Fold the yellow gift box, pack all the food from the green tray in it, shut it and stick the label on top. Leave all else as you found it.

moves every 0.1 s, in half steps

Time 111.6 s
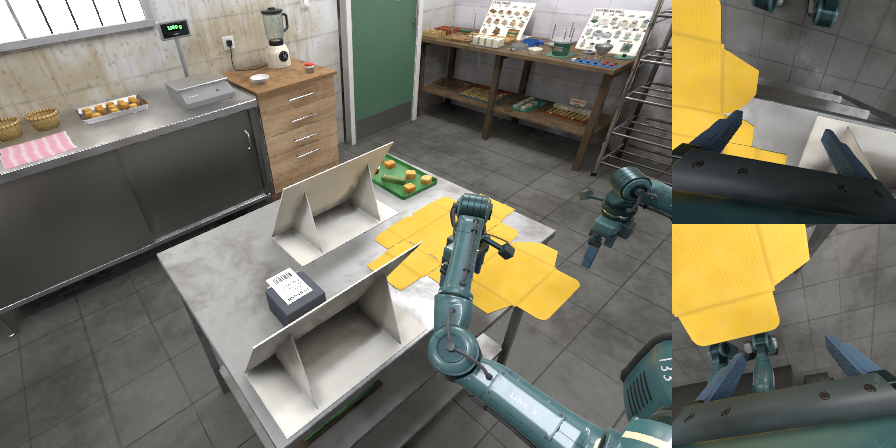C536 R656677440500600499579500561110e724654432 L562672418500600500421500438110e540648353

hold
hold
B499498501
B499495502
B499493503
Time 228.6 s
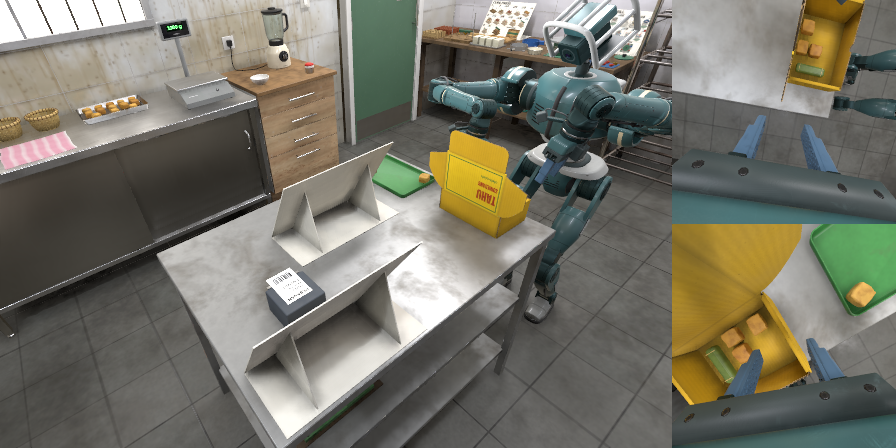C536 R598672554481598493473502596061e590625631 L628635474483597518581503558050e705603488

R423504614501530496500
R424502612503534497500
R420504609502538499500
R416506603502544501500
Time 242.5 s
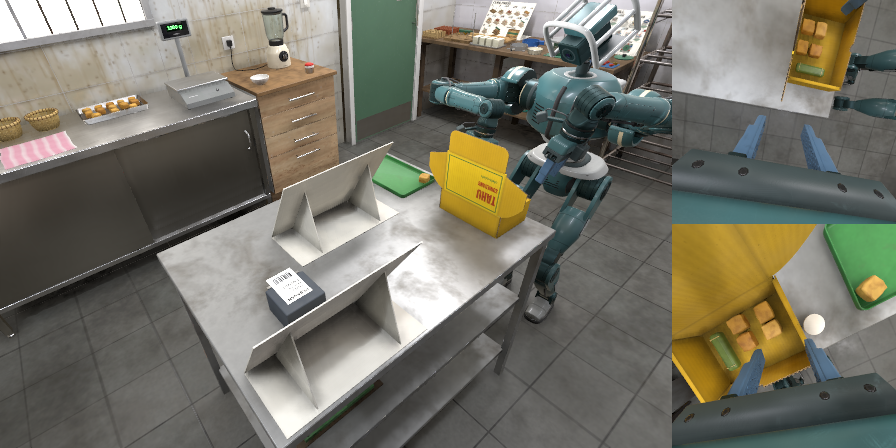C536 R605671549482598491470503595061e591625626 L628635474483597518581503558050e705603488

R475502532496580484500
R475502530497578487500
R476502529497578487500
R476504529495578486500
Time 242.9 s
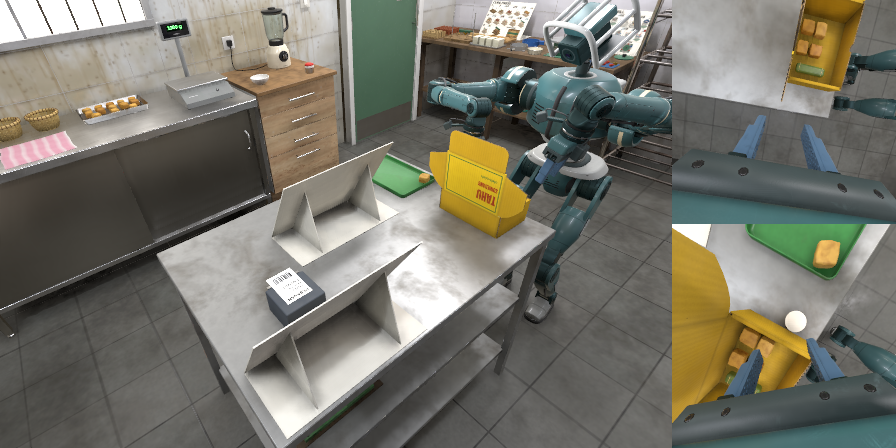C536 R600672556489599498529505596062e590627631 L628635474483597518581503558050e705603488

R480514526497574487500
R485534519499568487500
R491552512501558490500
R496568505502548494500e499522504
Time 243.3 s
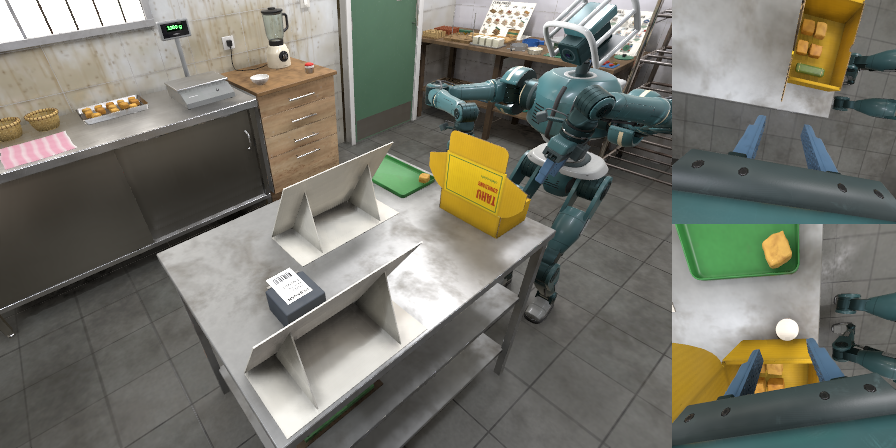C536 R596678560498600501572501570062e589631635 L628635474483597518581503558050e705603488

R499556502501532498500e498520501
R502528501e500512500
R500506500500502500500
hold
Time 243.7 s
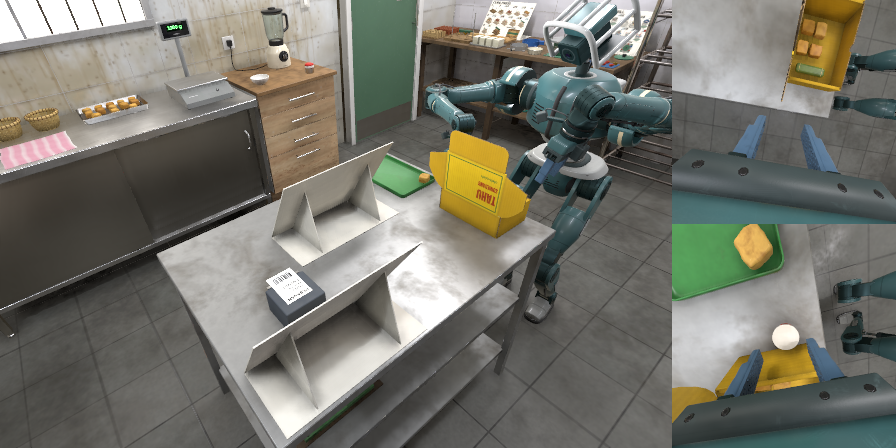C536 R596686560499600501581500558062e589633635 L628635474483597518581503558050e705603488

hold
R500520500
R502542501
R502552501
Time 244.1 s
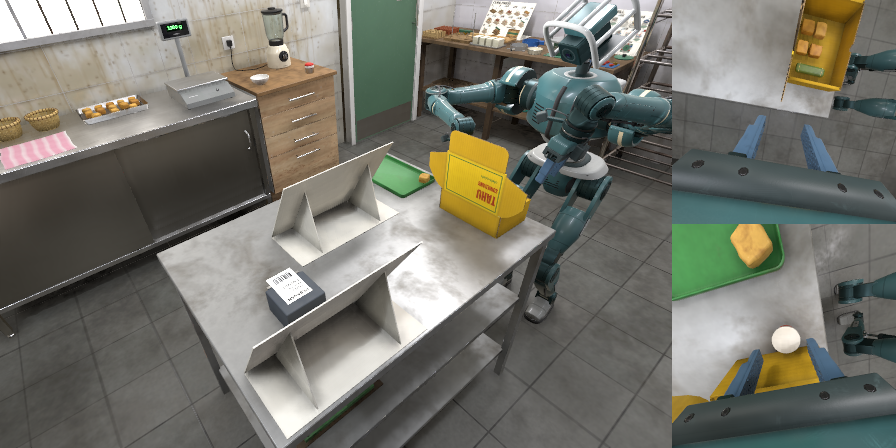C536 R597690560499600501581500559062e589635635 L628635474483597518581503558050e705603488

R500546500
R500536500
R500526500
R500514500
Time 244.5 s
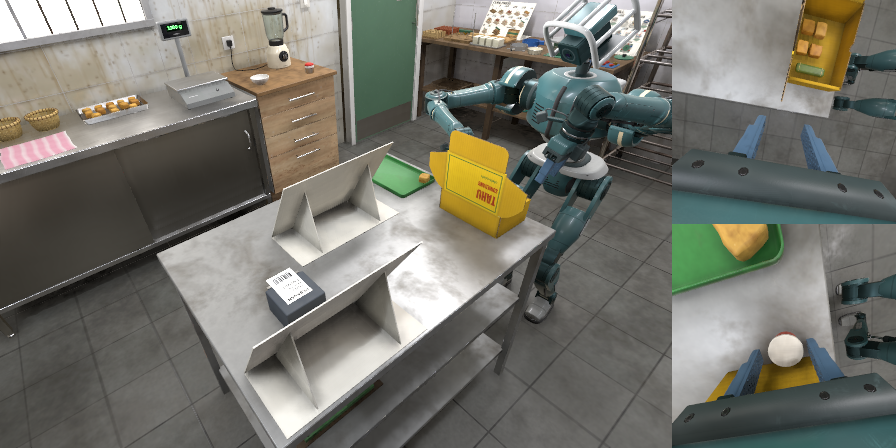C536 R597698560499600501581500559062e589639635 L628635474483597518581503558050e705603488

hold
hold
R500500500500500500479
hold
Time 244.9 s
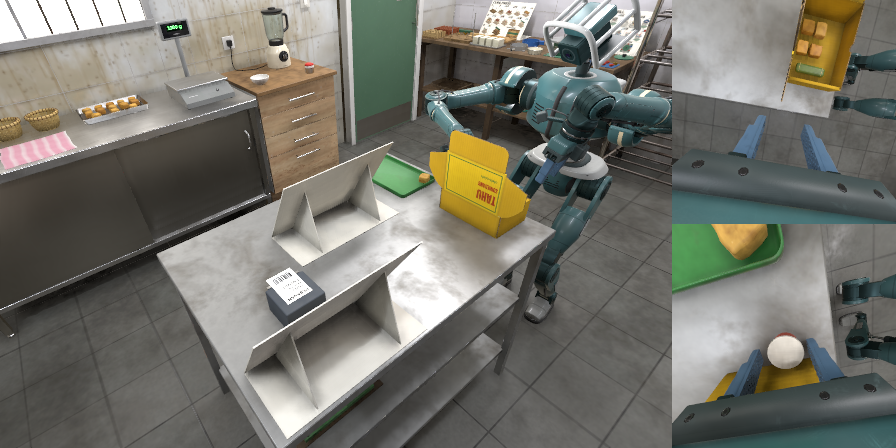C536 R597699560499600501581500559058e589639635 L628635474483597518581503558050e705603488

hold
hold
hold
hold
R497472503
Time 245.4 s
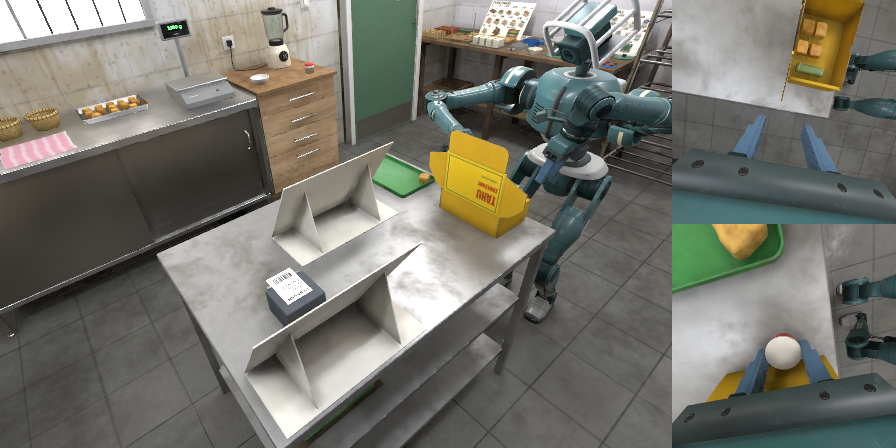C536 R597699560499600501581500559044e589639635 L628635474483597518581503558050e705603488

R496442507
R496422505
R499416502500498500500
R504416495500484500500
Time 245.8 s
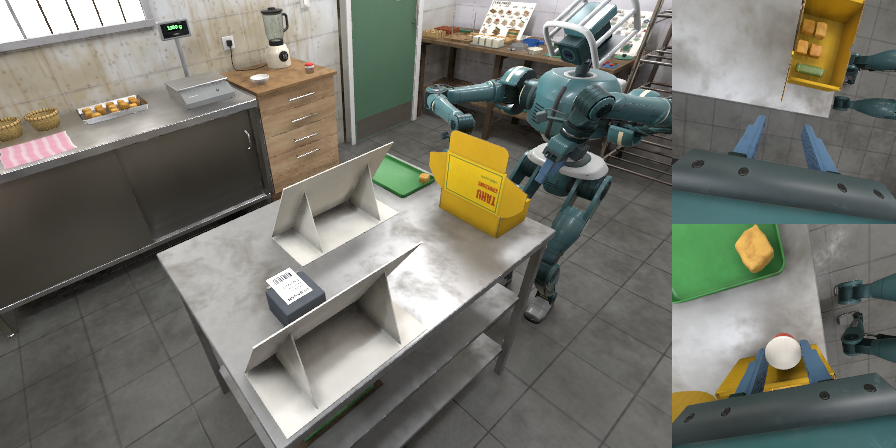C536 R596684561499600501581500559044e589633636 L628635474483597518581503558050e705603488

R509422488501466498500
R520440474501446498500
R529460462502430501500
R538482450501422502500
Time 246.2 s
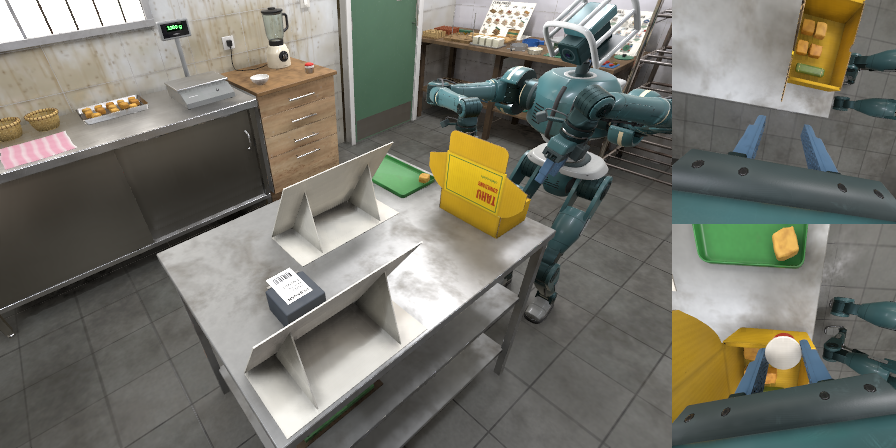C536 R600671556499600501553500585044e590627630 L628635474483597518581503558050e705603488

R544496444500420500500
R547504442500420500500
R547504442500420500500
R549504441500422500500
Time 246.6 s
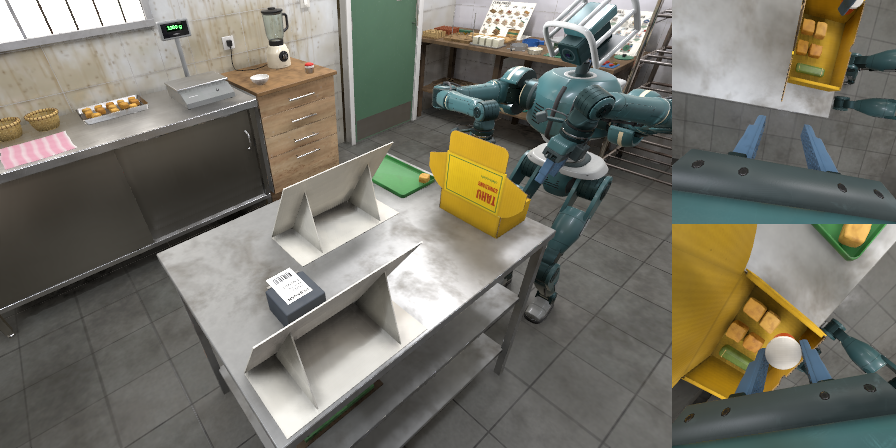C536 R610671544499600501497499600044e593627617 L628635474483597518581503558050e705603488

R549506443500422500500
R545520450499428502500
R542538460500438500500
R532564480500462500500
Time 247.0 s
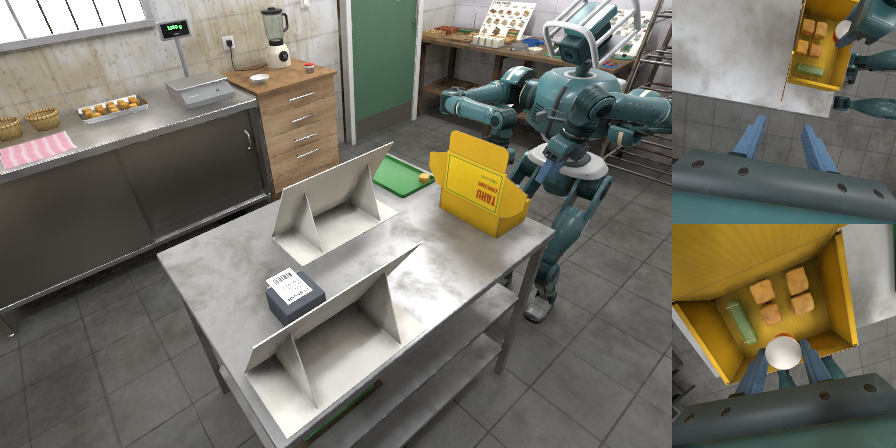C536 R620675534499600500447499585044e598629606 L628635474483597518581503558050e705603488

R521584498
R511588505498498499500
R503576505
R496556499
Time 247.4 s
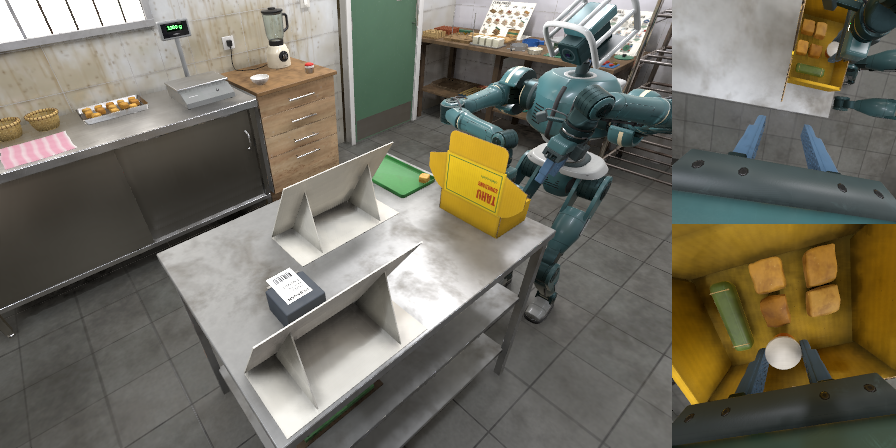C536 R623693534499600499442500581044e598638606 L628635474483597518581503558050e705603488

R491536495
R486518490
R482506489500500500514
R488502492500500500508
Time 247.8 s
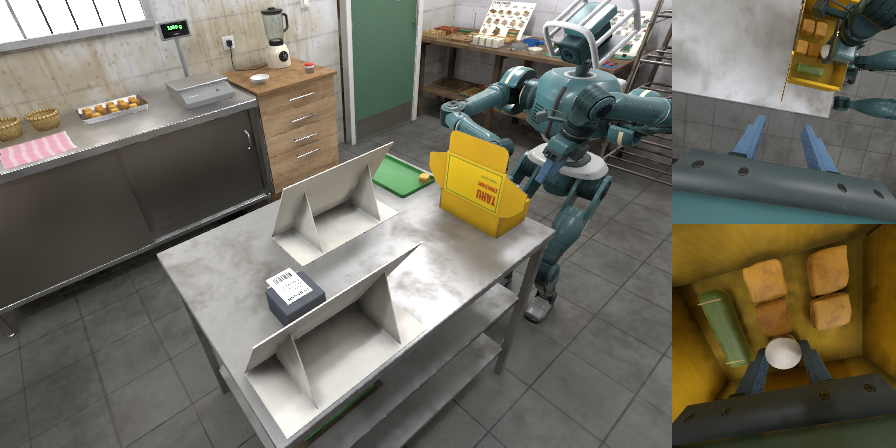C536 R620698532499600499442500581044e599640605 L628635474483597518581503558050e705603488

hold
hold
R500492500
R502462501
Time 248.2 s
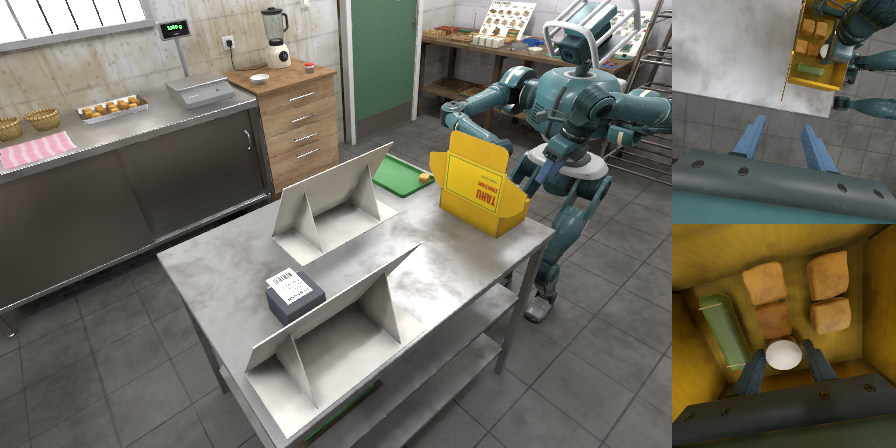C536 R620697532499600499442500581052e599640605 L628635474483597518581503558050e705603488

R504426501
R510398509
R509392521500500500507
R483420553499496502500
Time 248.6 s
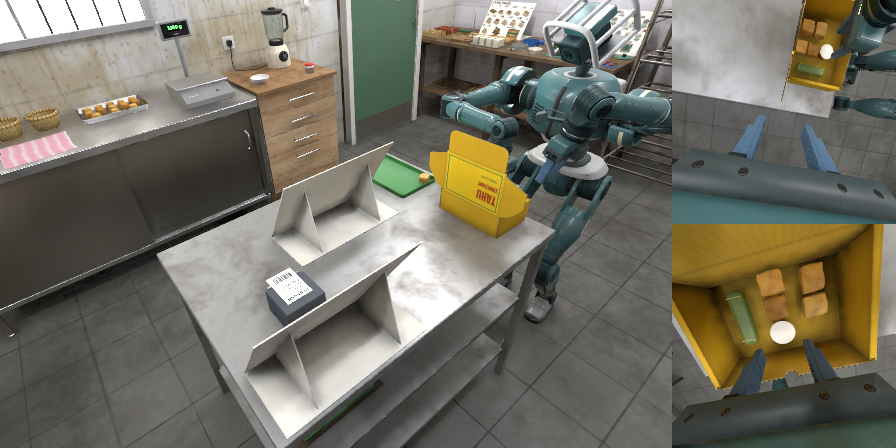C536 R621678534499600499441500581057e598631606 L628635474483597518581503558050e705603488

R451456586498494501500
R434484606498492501500
R428496611497490503500e466502623
R426502610497490503500e477502629 Le500500500
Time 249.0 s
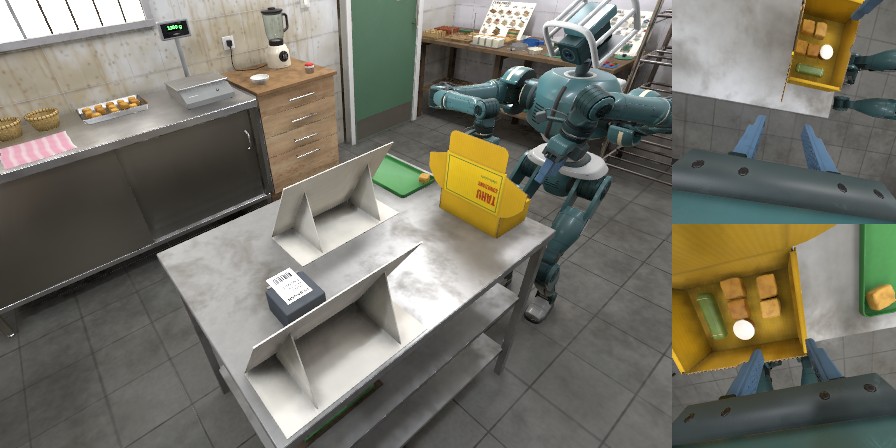C536 R608672554497600496437501578059e590629628 L628635474484597518581503558050e705602488

R424504610497490503500e489504630
R420506609497488503500
R416506601495484505500
R406520584489472511500
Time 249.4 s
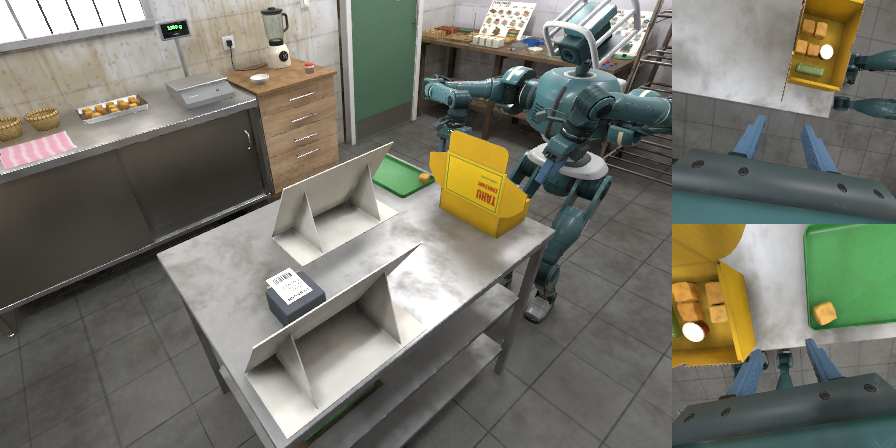C536 R591673577494599491430502571059e590631656 L628635474483597518581503558050e705603488

R400536564485462517500
R421556538488468515500
R450568517493478511500
R478546504498488508500
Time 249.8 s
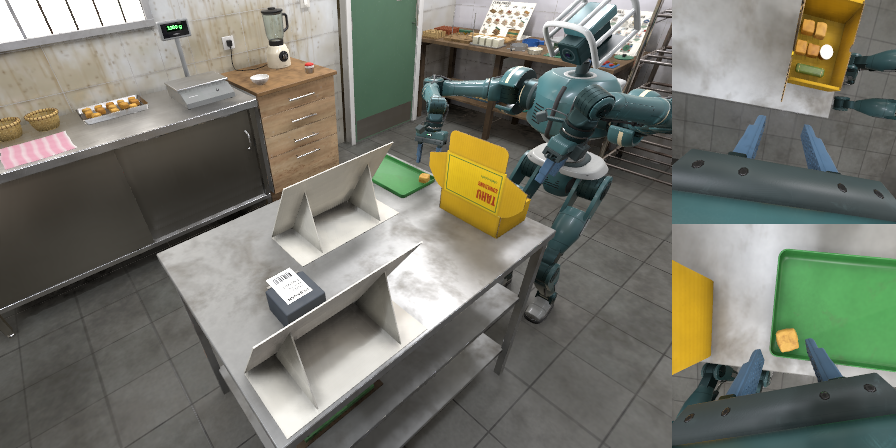C536 R575684586489597480416501554059e594636671 L628635474483597518581503558050e705603488

R494516500499496504500
hold
R500500500
hold
hold
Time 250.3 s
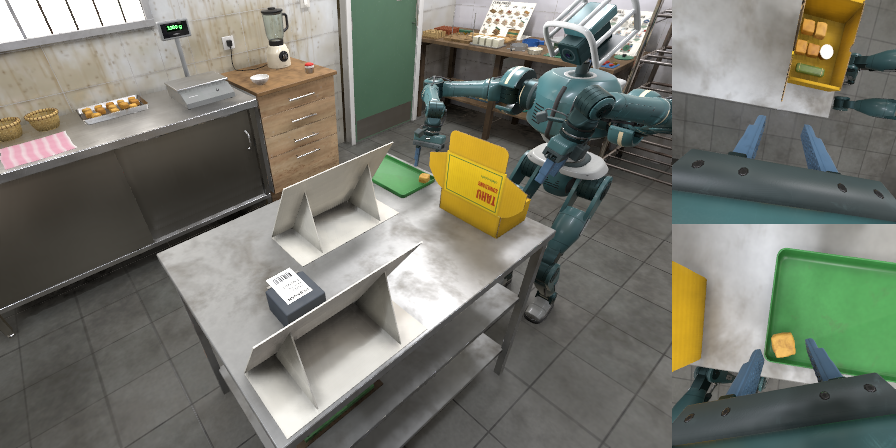C536 R574686586487597479415500552059e594637672 L628635474483597518581503558050e705603488

R503524497500496500500
R504548495500492500500
R503550497
R501534498
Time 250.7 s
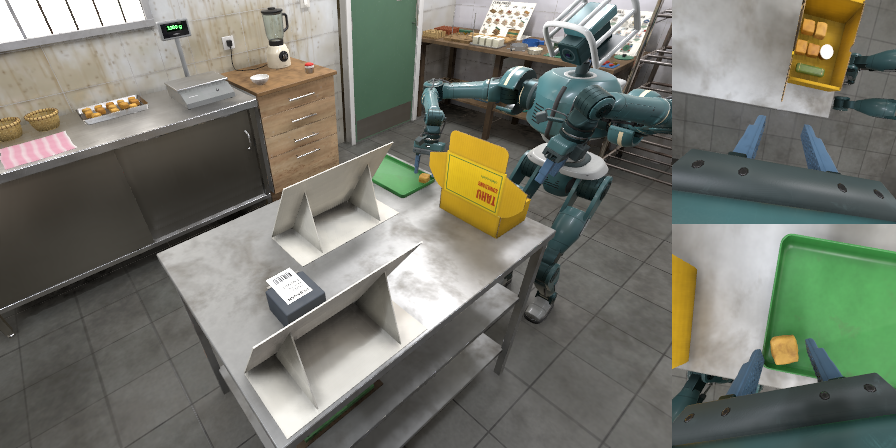C536 R574693585488597479413500549059e594639671 L628635474483597518581503558050e705603488

R500518500
hold
hold
R500500500500500500474
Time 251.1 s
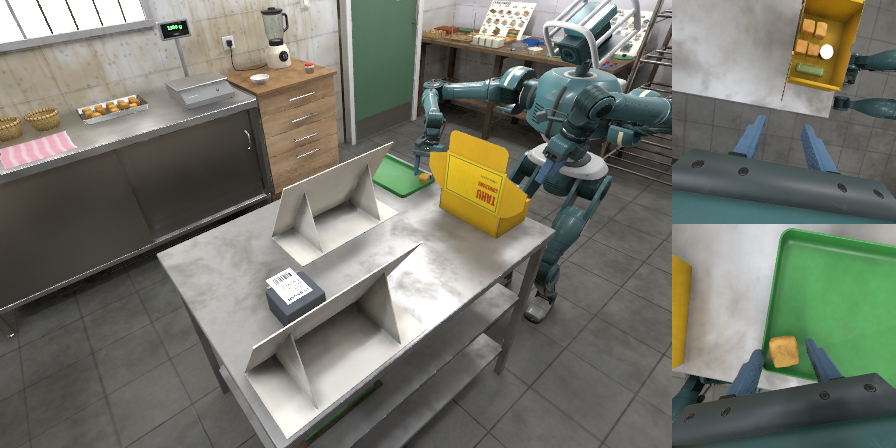C536 R574696585488597479413500549059e594640671 L628635474483597518581503558050e705603488

hold
hold
hold
hold
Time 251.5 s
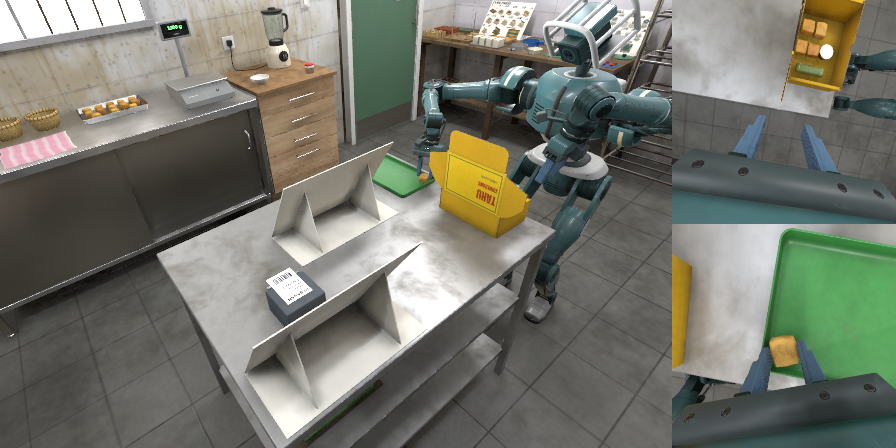C536 R574696585488597479413500549035e594640671 L628635474483597518581503558050e705603488

hold
hold
hold
R500466500
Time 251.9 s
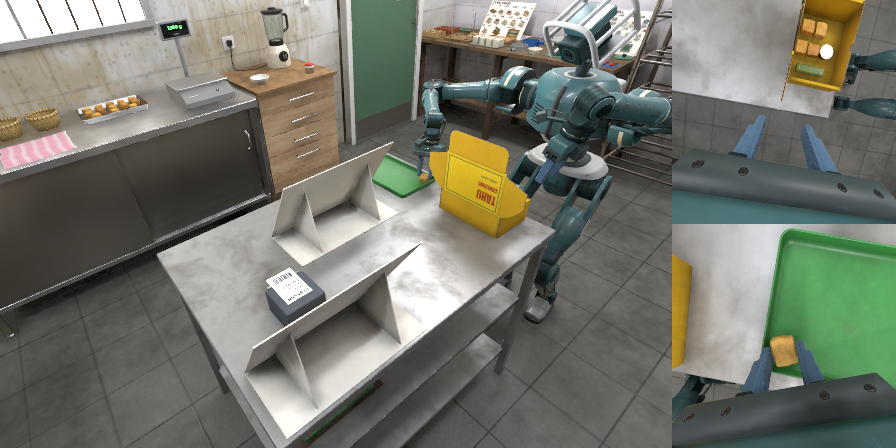C536 R575695585488597479413500549033e594640671 L628635474483597518581503558050e705603488

R502430499500502500500
R511408489500514500500e493466488
R523408475501530498500e486464467
R540416453501542498500e481468441
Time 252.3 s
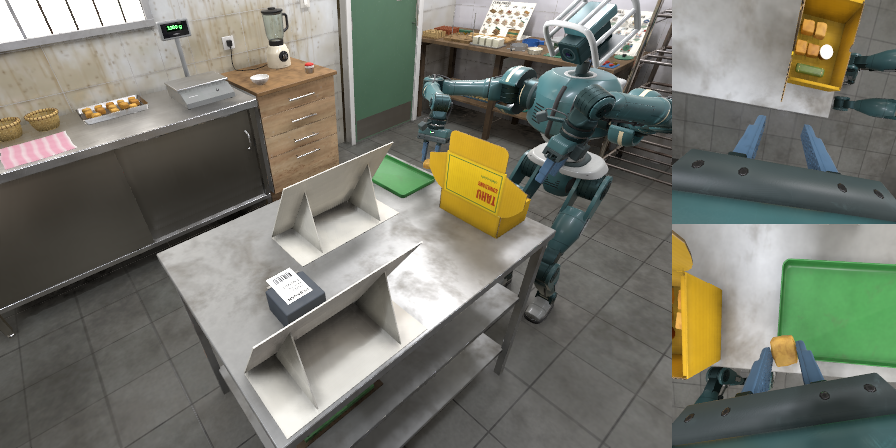C536 R578676581486597481421500561033e593634668 L628635474483597518581503558050e705603488

R558430433500546500500e478466413
R571454416500536500500
R579478408500522500500
R582496404500514500500
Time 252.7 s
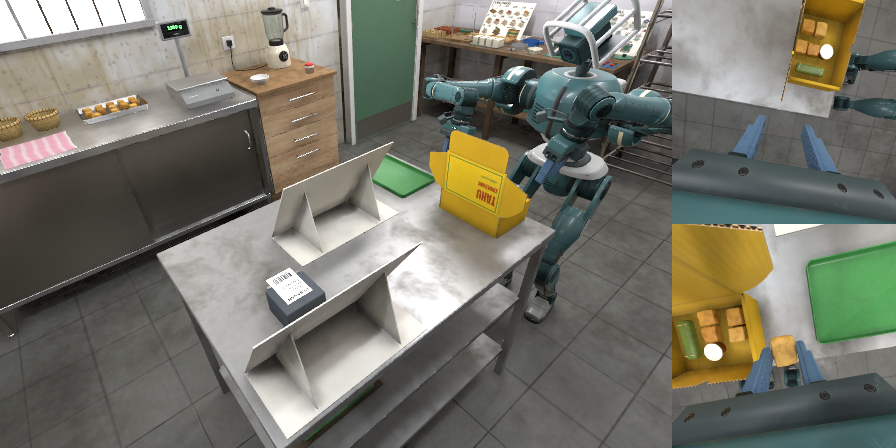C536 R593668563481597485437500578033e589628648 L628635474483597518581503558050e705603488

R582504406500510500500
R580516412498506499500
R573534423498504499500
R553564457
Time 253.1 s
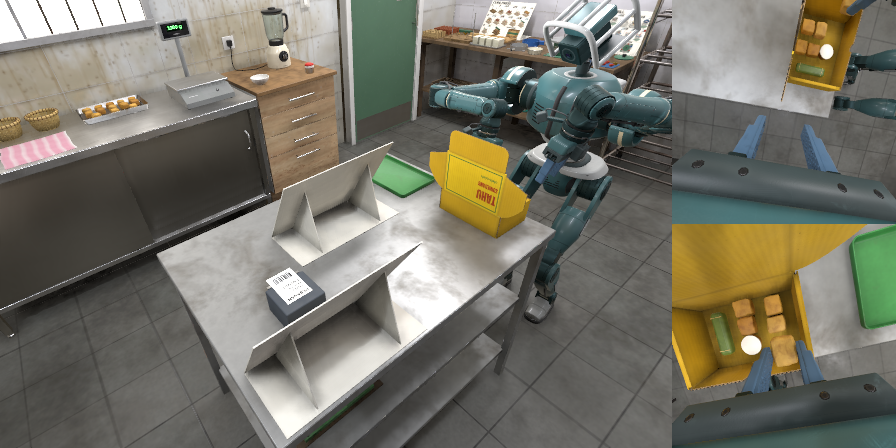C536 R610673546480597486441500581033e591628625 L628635474483597518581503558050e705603488

R530588490500502500500
R513592506
R503580503
R498558499
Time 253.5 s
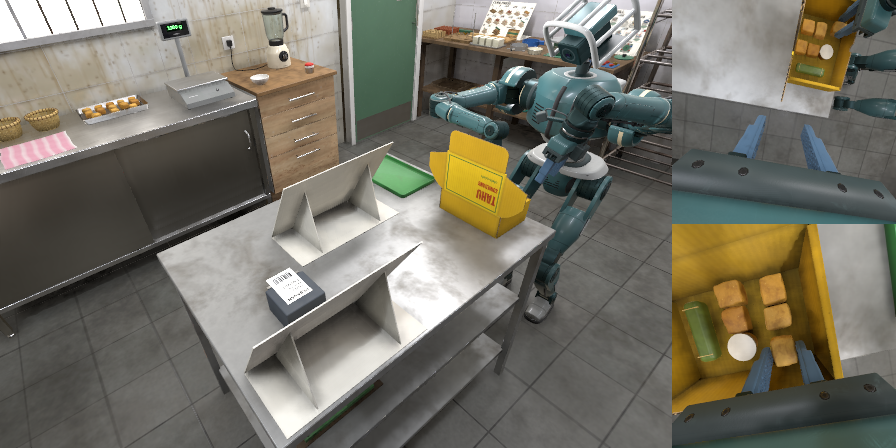C536 R613691546480597486442500581033e592637623 L628635474483597518581503558050e705603488

R491536495
R486518492
R482506489500500500514
R490500491
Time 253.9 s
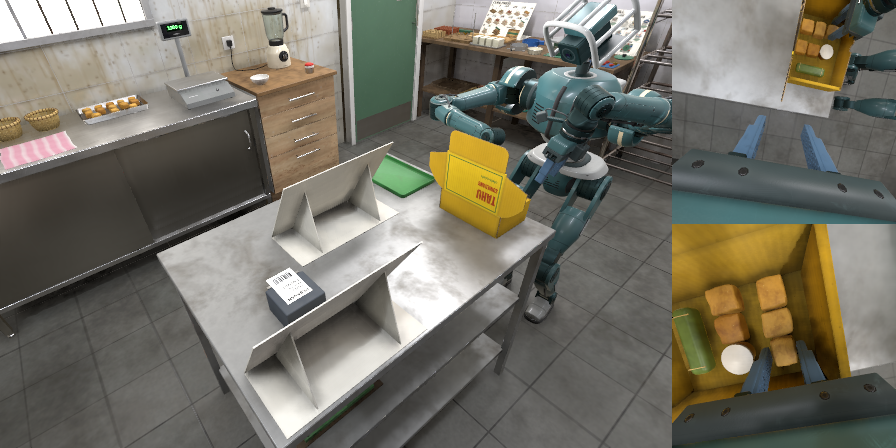C536 R610695544480597486442500581040e592640622 L628635474483597518581503558050e705603488

R497498497
hold
R500494500
R502464501
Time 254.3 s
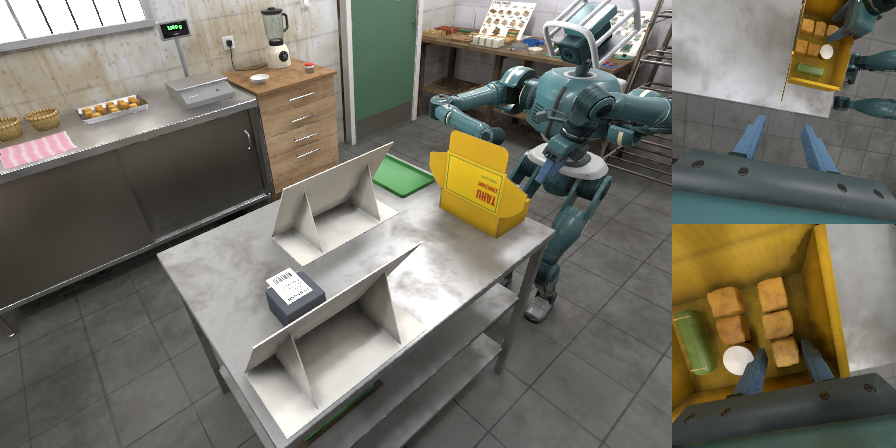C536 R610693544481597486442500581047e592639622 L628635474483597518581503558050e705603488

R505428504
R512400508
R517396513
R514432510
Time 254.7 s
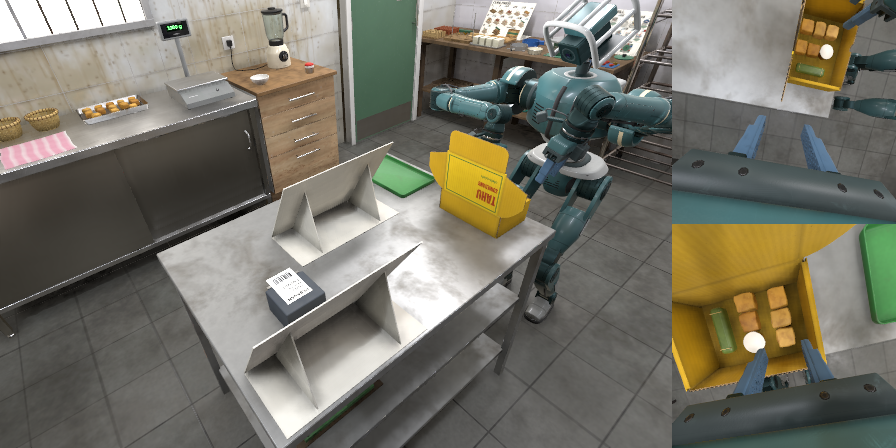C536 R612673546480597486441500581047e592630622 L628635474483597518581503558050e705603488

R505476504
hold
hold
hold
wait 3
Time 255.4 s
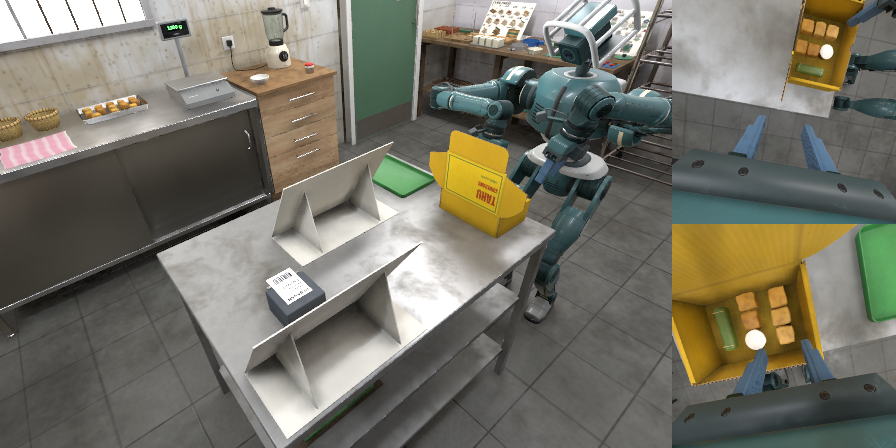C536 R612672546480597486442500581047e592629622 L628635474483597518581503558050e705603488

R499500502
hold
hold
hold
R476476512494526490503 L483512518
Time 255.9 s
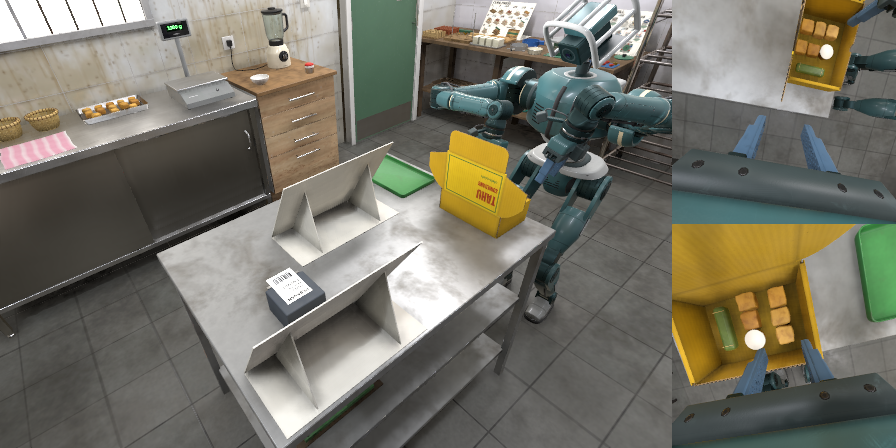C536 R612672547480597486442500581047e592629622 L628635474483597518581503558050e705603488

R454450525491554479500 L466524534
R443438532490568475500 L455530544
R445440533490568475500 L460526539
R444440530490568476500 L477516525
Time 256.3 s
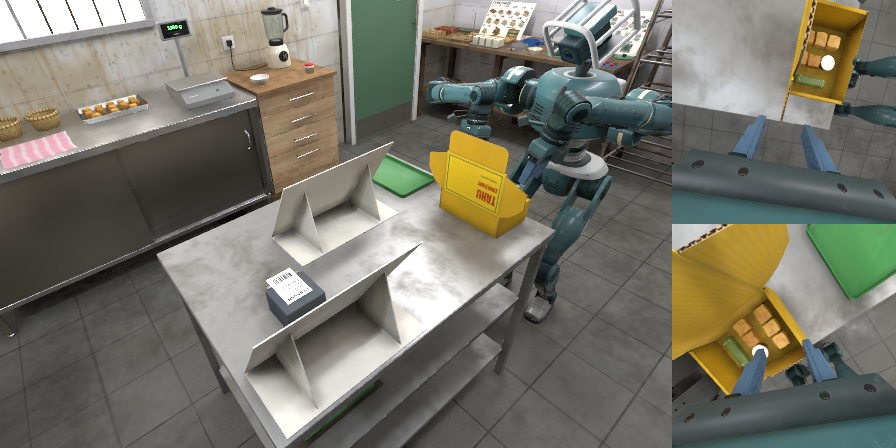C536 R602661552491599487484512598050e590626631 L620640482484597518581503558050e699605490

R442440530490568476500
R442444523490568475500
R442448513492568475500 L501500498
R437456495494568476500
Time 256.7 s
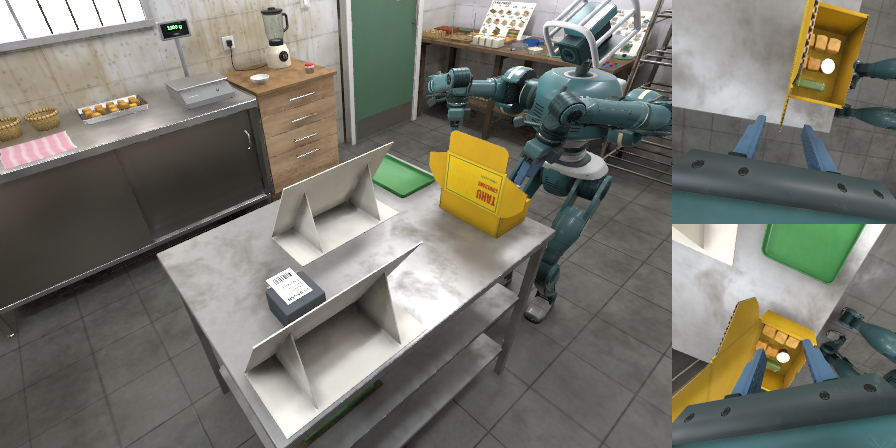C536 R589649557501598482536516592050e590623637 L619641483483597518581503558050e699605491

R433466480497568474500
R430476462499566473500
R434484455501560475500
R459494468502538486500
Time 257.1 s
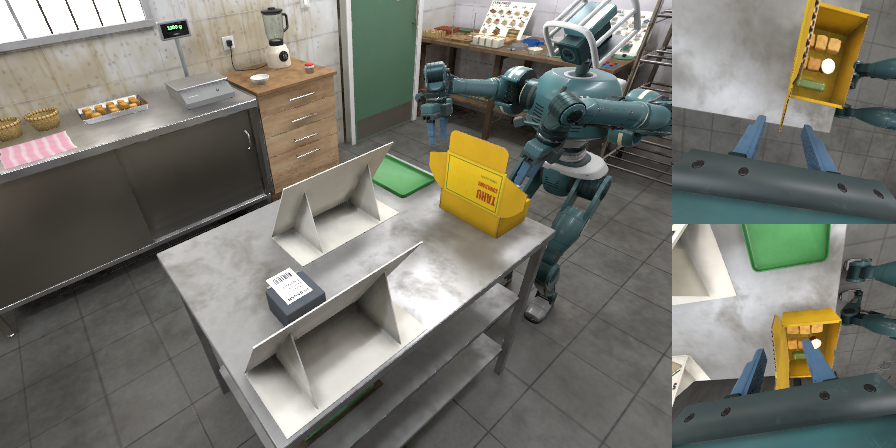C536 R574643550512597479577505563050e592620627 L619641483483597518581503558050e699605491

hold
R499500498499502502500
hold
R501504498 L500504500
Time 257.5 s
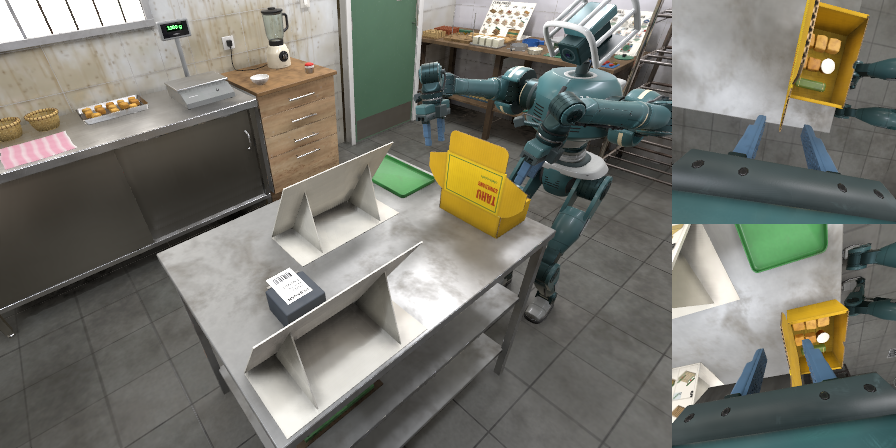C536 R573643549512597478581503558050e592619625 L619641483483597518581503558050e699605491

R502524494 L495524503
R503546488 L490546508
R504556485 L487556509
R504552486500500500460 L490552508500500500460
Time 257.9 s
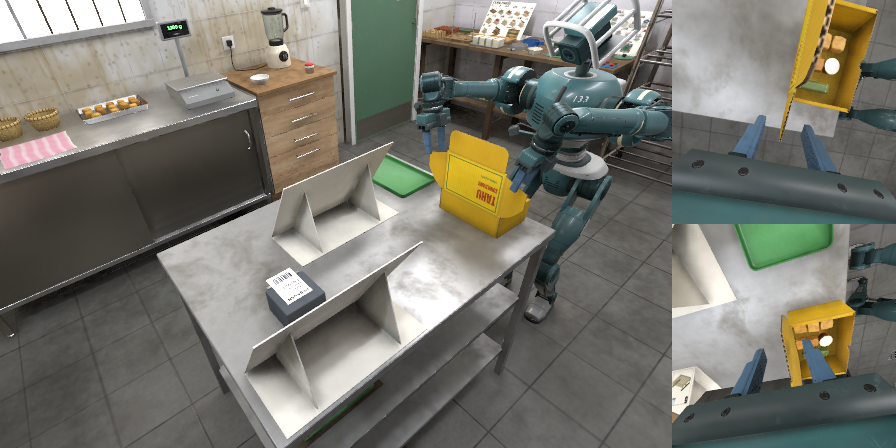C536 R573651546512597478581503558050e591623625 L617649484484597518581503558050e699608489

R505532495500500500460 L498532508499500502460
R508512502500500500460 L504512507500500500460
R509500507500500500460 L509500507500500500462
R509498507e499494512 L509498505
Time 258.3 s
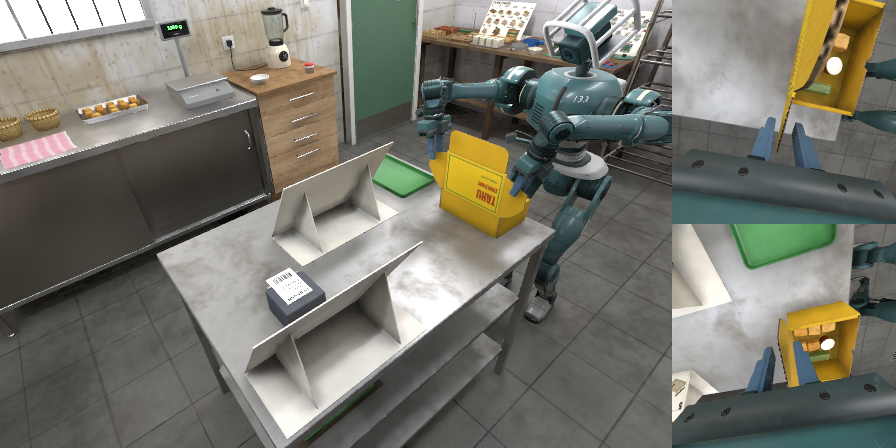C536 R575655546511597478581503558022e591625626 L617653486483597518581503558021e700610488

R509500505 L509498505
R509500505500504500500 L509498507500498500500
R514500508498520501500 L511500511499480502500
R518500509496538501500 L513502514501460504500e539484486
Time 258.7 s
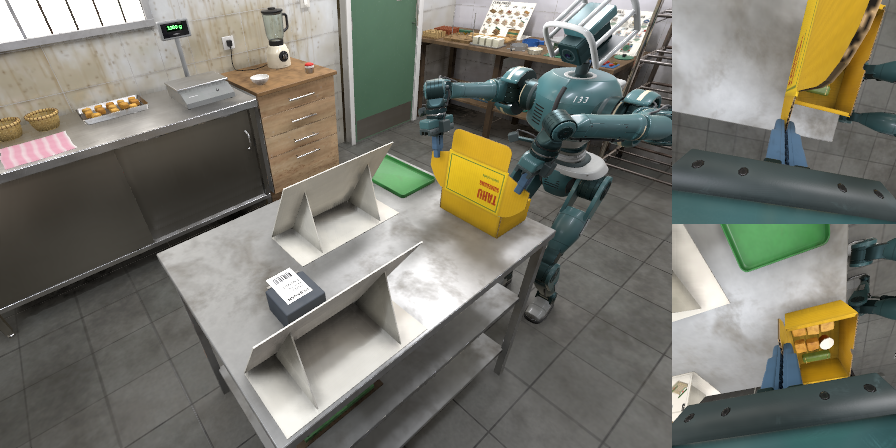C536 R577655548510597477585504553002e590625630 L619653487481597516578504563002e704609486

R523500508496548501500 L516502519501452504500e542480489
R521502506493550502500 L514502518501450504500
R522502504493550502500 L513502520501450504500
R522502502494550500500 L511502520503450505500
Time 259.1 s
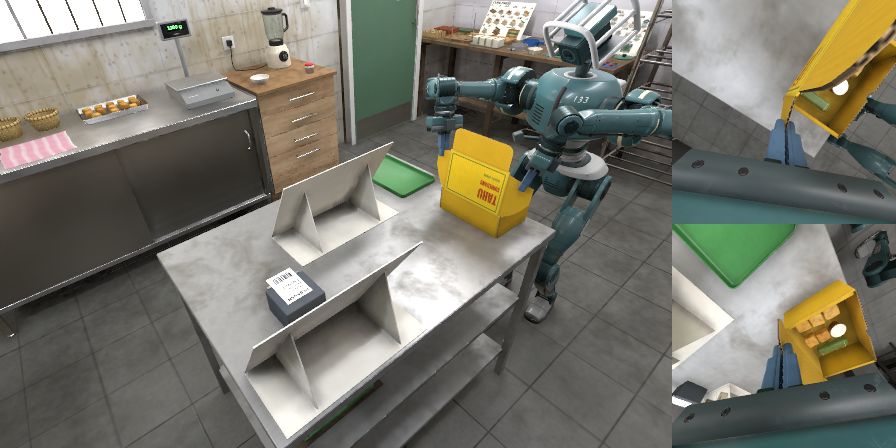C536 R581655550499596472598507519002e589625637 L623654490473596507549507587002e712605484

R521502499494550500500 L509502521503450505500
R521502499494550500500 L507502521503450505500
R521502498494550500500 L506502522503450505500
R521502498494550500500 L504502522503452505500
